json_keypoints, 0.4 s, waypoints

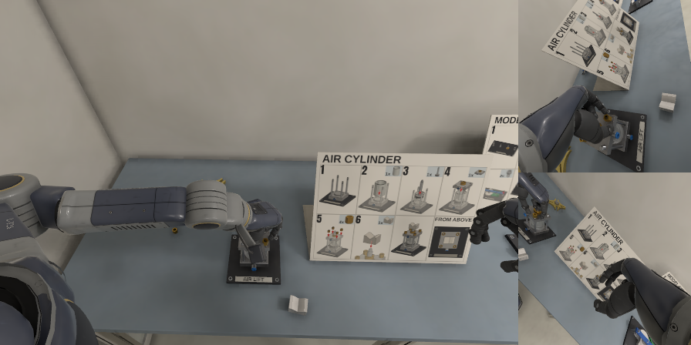R 402 -293 290, 0 0 -100, 87 50 0, 34, tips 15 22 125, 23 71 125, 6 71 125, -10 41 66, -21 39 60. L 412 88 131, -1 0 -100, -79 61 1, 11, tips 14 -28 124, 15 -66 126, 7 -43 71, -10 -41 62, -21 -40 56. Base. Head 15 45. Camera 112 21 668, 68 18 -71, 26 -97 0
{"right": {"points": [403.1, -292.6, 410.1, 379.0, -306.1, 290.2, 426.0, -279.0, 289.9], "thumb": [15.0, 22.0, 124.6], "index": [23.4, 71.1, 125.4], "middle": [6.0, 71.3, 124.9], "ring": [-9.7, 40.6, 66.2], "little": [-21.5, 38.9, 59.8]}, "left": {"points": [412.7, 87.5, 250.9, 399.5, 97.7, 131.0, 424.3, 78.4, 130.8], "thumb": [14.3, -28.3, 124.3], "index": [14.9, -66.4, 125.5], "middle": [6.7, -43.0, 71.0], "ring": [-10.1, -40.8, 61.6], "little": [-21.3, -39.6, 56.4]}, "base": [0.0, 0.0, 0.000], "head": [0.263, 0.787]}

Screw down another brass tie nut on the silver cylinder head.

{"right": {"points": [402.8, -292.6, 410.2, 378.8, -306.2, 290.3, 425.6, -279.2, 290.0], "thumb": [15.2, 22.0, 124.6], "index": [23.3, 71.0, 125.4], "ring": [-9.8, 40.7, 65.5], "little": [-21.3, 38.9, 59.8]}, "left": {"points": [413.6, 87.9, 251.2, 398.3, 86.1, 131.2, 429.1, 89.2, 131.3], "thumb": [15.2, -28.4, 124.1], "index": [15.1, -64.9, 125.3], "middle": [5.7, -43.0, 73.0], "ring": [-10.1, -40.7, 64.7], "little": [-21.6, -39.3, 59.3]}, "base": [-0.1, 0.0, 0.000], "head": [0.263, 0.784]}
